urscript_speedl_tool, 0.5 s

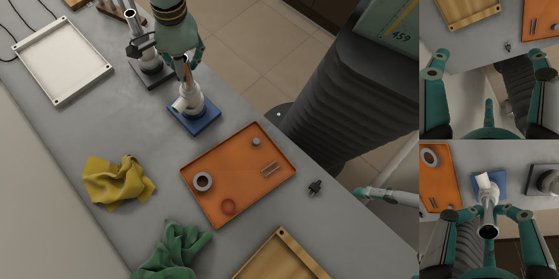R -74 439 341, 2 100 -2, -7 2 100, 26, tips 0 -22 146, 17 9 146, -18 11 146. L 313 391 -5, 0 100 0, -81 0 59, 142, tips 0 82 147, 71 -41 147, -71 -41 147. Base. Camera 1511, -3 94 34, 100 3 0

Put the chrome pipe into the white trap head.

speedl(in_tool([0.001, -0.002, 0.023, 0.00, 0.00, 0.00]), a=5) # right
rq_move(235) # right
set_thumb([0.000, 0.000, 0.000]) # right
set_index([0.000, 0.000, 0.000]) # right
set_middle([0.000, 0.000, 0.000]) # right
speedl(in_tool([0.000, 0.000, 0.000, 0.00, 0.00, 0.00]), a=5) # left
rq_move(0) # left
set_thumb([0.000, 0.000, 0.000]) # left
set_index([0.000, 0.000, 0.000]) # left
set_middle([0.000, 0.000, 0.000]) # left
set_base([0.000, 0.000, 0.000])
